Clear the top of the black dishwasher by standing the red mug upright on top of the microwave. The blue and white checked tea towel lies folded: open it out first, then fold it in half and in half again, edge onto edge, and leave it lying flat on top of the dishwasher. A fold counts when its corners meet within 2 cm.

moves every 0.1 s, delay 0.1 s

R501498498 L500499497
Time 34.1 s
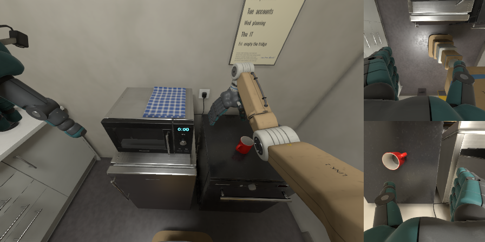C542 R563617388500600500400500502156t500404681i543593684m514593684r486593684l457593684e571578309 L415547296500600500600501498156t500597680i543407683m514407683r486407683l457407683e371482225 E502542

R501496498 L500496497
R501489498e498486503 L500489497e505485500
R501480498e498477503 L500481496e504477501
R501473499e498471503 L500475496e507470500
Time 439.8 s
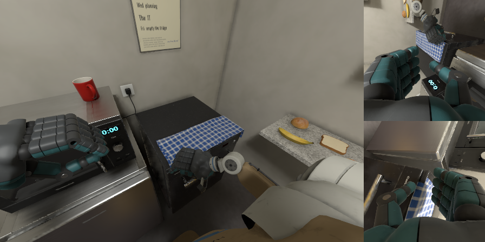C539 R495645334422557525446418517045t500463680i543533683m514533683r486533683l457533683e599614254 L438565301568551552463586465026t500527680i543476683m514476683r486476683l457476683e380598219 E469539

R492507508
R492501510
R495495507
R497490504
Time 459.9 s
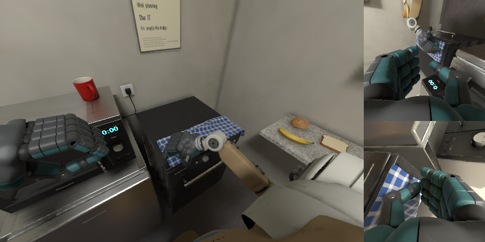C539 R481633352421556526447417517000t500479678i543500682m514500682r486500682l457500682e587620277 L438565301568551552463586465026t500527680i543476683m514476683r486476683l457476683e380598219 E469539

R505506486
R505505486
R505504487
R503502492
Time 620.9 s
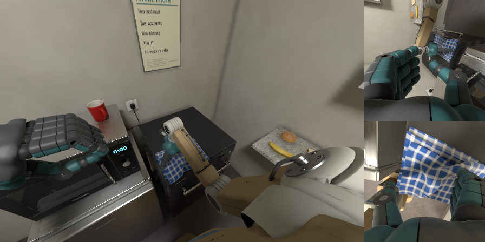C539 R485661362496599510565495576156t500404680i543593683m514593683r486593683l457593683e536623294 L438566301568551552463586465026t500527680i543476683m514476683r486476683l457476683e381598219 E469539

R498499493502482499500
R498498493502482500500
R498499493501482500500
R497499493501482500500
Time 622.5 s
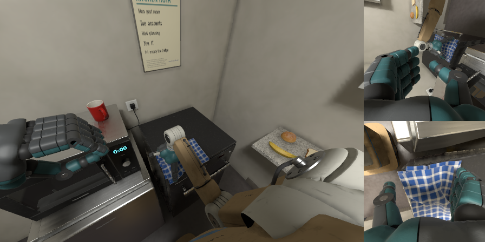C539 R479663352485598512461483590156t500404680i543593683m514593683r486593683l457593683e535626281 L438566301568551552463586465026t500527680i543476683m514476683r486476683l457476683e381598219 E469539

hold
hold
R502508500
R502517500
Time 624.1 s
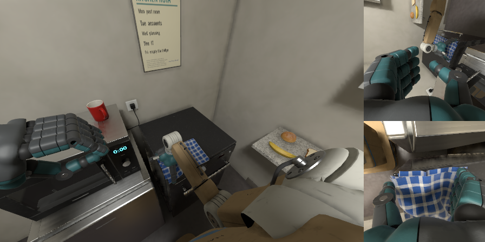C539 R476675356485598511458483589156t500403680i543593683m514593683r486593683l457593683e534626282 L438566301568551553463586465026t500527680i543476683m514476683r486476683l457476683e381598219 E469539

R496496504t500502501
R496496504
R496496504t500503502
R496497504
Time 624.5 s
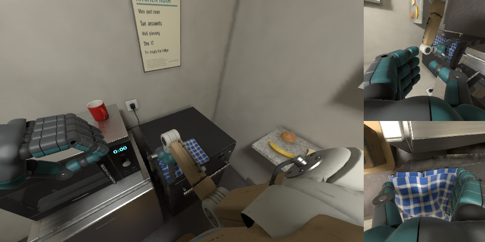C539 R474673358485598511458484589156t500402679i543593683m514593683r486593683l457593683e532625285 L438566301568551553463586465026t500527680i543476683m514476683r486476683l457476683e381598220 E469539

R498498502t500504502
hold
Rt500504502
hold
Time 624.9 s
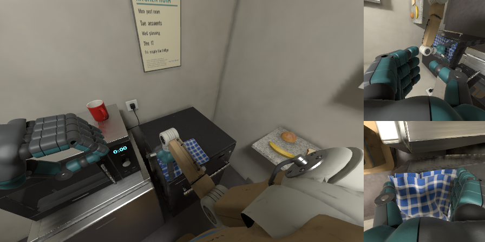C539 R472673359485598511458483589156t500404681i543593683m514593683r486593683l457593683e531624286 L438566301568551553463586465026t500527680i543476683m514476683r486476683l457476683e381598219 E469539

hold
R500498501
R498495502
R497494503t500501500
R497494504t500500499
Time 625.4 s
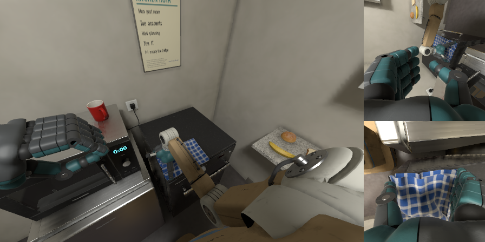C539 R472672359485598511458483589156t500406681i543593683m514593683r486593683l457593683e531624286 L438566301568551553463586465026t500527680i543476683m514476683r486476683l457476683e381598219 E469539

R498496505t500498499
R498496505
R497497505
R497498505
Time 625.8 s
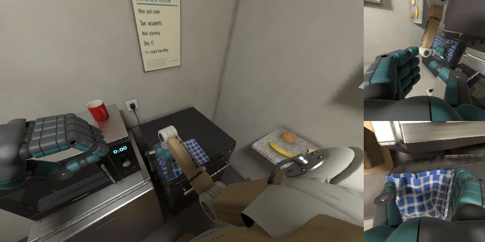C539 R470671361485598512458483589156t500405681i543593683m514593683r486593683l457593683e530623289 L438566301568551553463586465026t500527680i543476683m514476683r486476683l457476683e381598219 E469539

hold
hold
hold
hold
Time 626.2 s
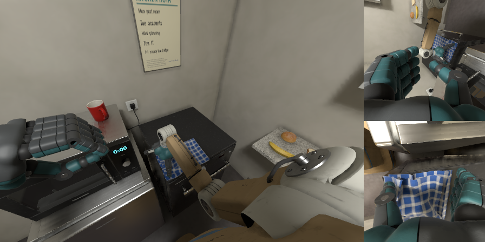C539 R469670363485598512458483589156t500404680i543593683m514593683r486593683l457593683e529623290 L438566301568551553463586465026t500527680i543476683m514476683r486476683l457476683e381598219 E469539

hold
R502499499500501500500t500501500i500499500m500499500r500499500l500499500
R503499498500502499500t500505502i500497501m500497501r500497501l500497501
R503499498500502499500t500505500i500495500m500495500r500495500l500495500
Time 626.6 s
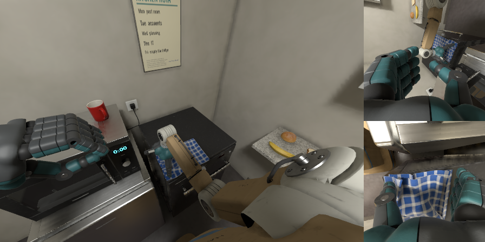C539 R470671363485598512459483590156t500404681i543592683m514592683r486592683l457592683e529623290 L438566301568551553463586465026t500527680i543476683m514476683r486476683l457476683e381598219 E469539

R503499498500502499500t500502501i500498501m500498501r500498501l500498501
R503499497501503499500t500509503i500496501m500496501r500496501l500496501
R503499497t500502499i500497500m500497500r500497500l500497500
R503499497500502499500
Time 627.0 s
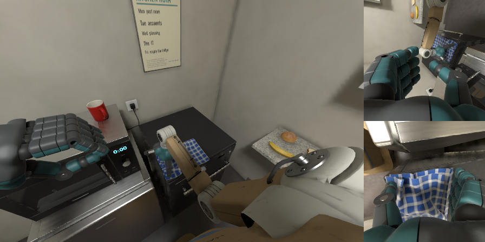C539 R470671362487598513462483591152t500410683i543588684m514588684r486588684l457588684e529623289 L438566301568551552463586465026t500527680i543476683m514476683r486476683l457476683e381598219 E469539

R504499498500503499500t500502498i500498499m500498499r500498499l500498499
R504500498t500501498i500497499m500497499r500497499l500497499
R504500498500502499500t500502499i500496500m500496500r500496500l500496500
R503499498500503499500t500503499i500496500m500496500r500496500l500496500
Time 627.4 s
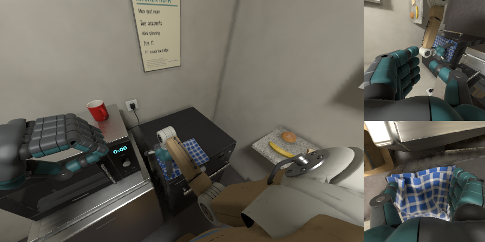C539 R472671361489598514465483592145t500413681i543584684m514584684r486584684l457584684e529623287 L438566301568551553463586465026t500527680i543476683m514476683r486476683l457476683e381598219 E469539

R503499498500503499500t500504500i500495500m500495500r500495500l500495500
R503499497500502499500t500504500
R503499497501502499500t500504500i500496500m500496500r500496500l500496500
R503499497500502499500t500504500i500496500m500496500r500496500l500496500
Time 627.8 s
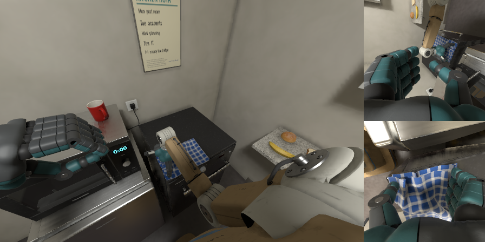C539 R472671360491599514468484593136t500417681i543578684m514578684r486578684l457578684e528624286 L438566301568551552463586465026t500527680i543476683m514476683r486476683l457476683e381598219 E469539

R503500497500503499500t500506500i500496500m500496500r500496500l500496500
R503500498500503499500t500504500i500496500m500496500r500496500l500496500
R503500498500502499500t500506500i500496500m500496500r500496500l500496500
R503499498500502499500t500503500i500496500m500496500r500496500l500496500
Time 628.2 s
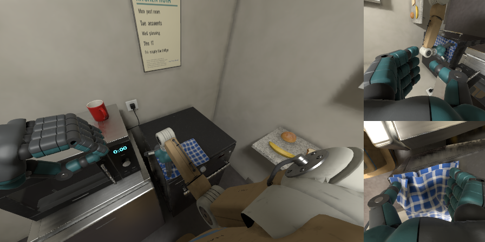C539 R473672360493599515472484595126t500422681i543574684m514574684r486574684l457574684e528624285 L438566301568551553463586465026t500527680i543476683m514476683r486476683l457476683e381598219 E469539

R503499497500502499500t500505500i500496500m500496500r500496500l500496500
R503500497499503499500i500496500m500496500r500496500l500496500
R503500498499503499500t500506500i500496500m500496500r500496500l500496500
R502499498500502499500t500503500i500495500m500495500r500495500l500495500
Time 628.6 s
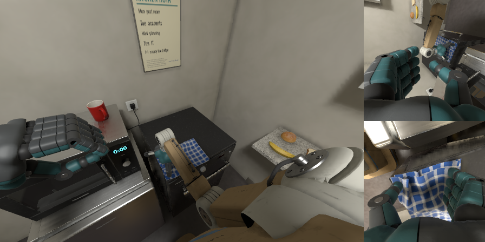C539 R474672359495599514476485596117t500426681i543569684m514569684r486569684l457569684e527624284 L438566301568551553463586465026t500527680i543476683m514476683r486476683l457476683e381598219 E469539

R502499498500502499500t500503500i500495500m500495500r500495500l500495500
Rt500503500i500496500m500496500r500496500l500496500
Rt500503500
R501499499t500504500
hold
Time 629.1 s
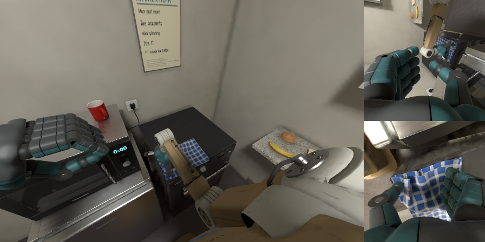C539 R474672358496599514477486596107t500431681i543564684m514564684r486564684l457564684e526624284 L438566301568551553463586465026t500527680i543476683m514476683r486476683l457476683e381598219 E469539

Rt500503500i500498500m500498500r500498500l500498500
R501500499499500500500t500499500i500500499m500500499r500500499l500500499
R501501499t500504500i500498500m500498500r500498500l500498500
R501502500497500499500t500501500i500501500m500501500r500501500l500501500
R501503501495500499500i500500501m500500501r500500501l500500501
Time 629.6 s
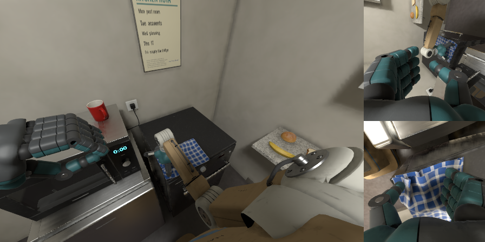C539 R474673358497599513477487597104t500433681i543563683m514563683r486563683l457563683e526624285 L438566301568551553463586465026t500527680i543476683m514476683r486476683l457476683e381598219 E469539

R501502501495500499500
R502502501495500499500
R502501500496500499500
R502501500497500500500t500503500
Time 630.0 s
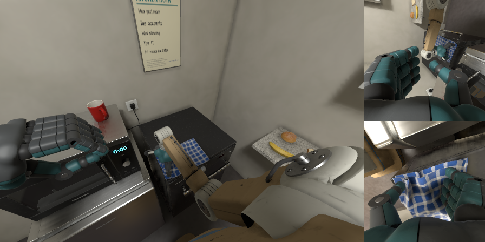C539 R474675359499600505477495597104t500433681i543563684m514563684r486563684l457563684e526622290 L438566301568551553463586465026t500527680i543476683m514476683r486476683l457476683e381598219 E469539

R501501500498500500500t500506500i500498500m500498500r500498500l500498500
R501500500498500500500t500506500
hold
Ri500498500m500498500r500498500l500498500
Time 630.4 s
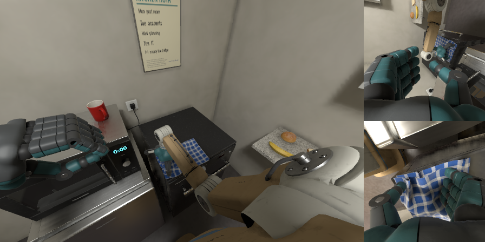C539 R475675359500600501477499597099t500437681i543562684m514562684r486562684l457562684e526621293 L438566301568551553463586465026t500527680i543476683m514476683r486476683l457476683e381598219 E469539

hold
Rt500501500
Rt500500499
R500500500500499500500t500498500i500500499m500500499r500500499l500500499
R499500502500498500500t500497500i500501500m500501500r500501500l500501500
R499499502501498500500t500491500i500507500m500507500r500507500l500507500
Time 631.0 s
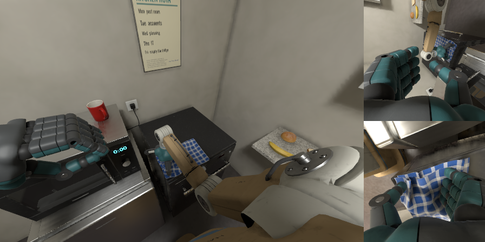C539 R474676359500600501477499597097t500438680i543561684m514561684r486561684l457561684e526621293 L438566301568551553463586465026t500527680i543476683m514476683r486476683l457476683e381598219 E469539

R499499502501498500500t500497500i500502500m500502500r500502500l500502500
R499500502500498500500t500492500i500507500m500506500r500506500l500506500
R499499502500498500500m500503500r500503500l500503500
R499499502500497500500t500488500i500511500m500509500r500508500l500508500
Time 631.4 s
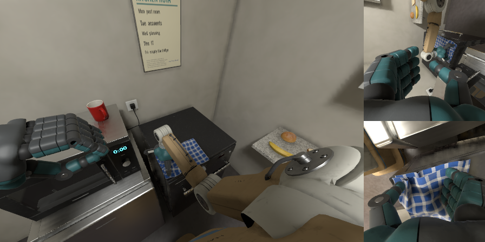C539 R474676360500600501474499597106t500432680i543565684m514565684r486565684l457565684e526620294 L438566301568551553463586465026t500527680i543476683m514476683r486476683l457476683e381598219 E469539

R499499502t500488499i500511499m500508499
Rt500489499i500511499r500505500l500505500
Rt500492499
Ri500504500m500502500
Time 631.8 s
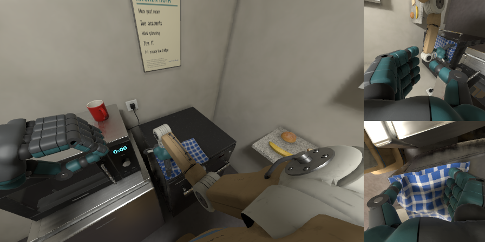C539 R473676361500600501471499596125t500422680i543573684m514573684r486573684l457573684e525619295 L438566301568551553463586465026t500527680i543476683m514476683r486476683l457476683e381598219 E469539

Rt500502501i500501500m500499500r500499500l500499500
R501499499t500509501i500497500m500497500r500497500l500497500
Rt500514502i500495500m500495500r500495500l500495500
Rt500516502i500494501m500494501r500494501l500494501
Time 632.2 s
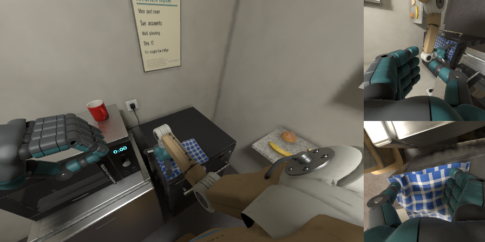C539 R473676361500600501471499596125t500422680i543573684m514573684r486573684l457573684e525619295 L438566301568551553463586465026t500527680i543476683m514476683r486476683l457476683e381598219 E469539

hold
Rt500507500i500496500m500496500r500496500l500496500
Rt500502500
Rt500499499
hold
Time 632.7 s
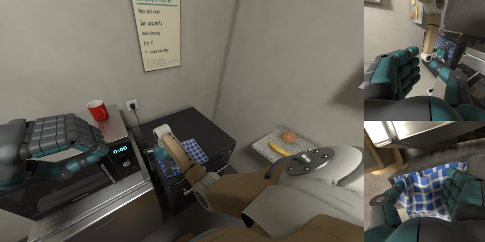C539 R473675361500600501472499596108t500432681i543567684m514567684r486567684l457567684e525619296 L438566301568551553463586465026t500527680i543476683m514476683r486476683l457476683e381598219 E469539

Ri500499500m500499500r500499500l500499500
hold
Rt500499500
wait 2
Rt500499500
R501498500501499501500
R501496501503499501500i500500499m500500499r500500499l500500499
R501494501504500501500t500498500i500501500m500501500r500501500l500501500
R500493501505500501500
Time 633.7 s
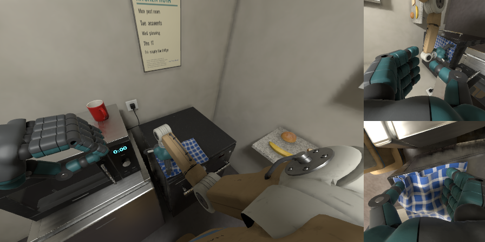C539 R473675361499600503471497596109t500431681i543566684m514566684r486566684l457566684e525620295 L438566301568551552463586465026t500527680i543476683m514476683r486476683l457476683e381598219 E469539

R499495501504500501500t500500499i500499500m500499500r500499500l500499500
R498497500502500501500t500505500i500496500m500496500r500496500l500496500
R499499500t500511500i500494500m500494500r500494500l500494500
R500499500t500503500i500497500m500497500r500497500l500497500
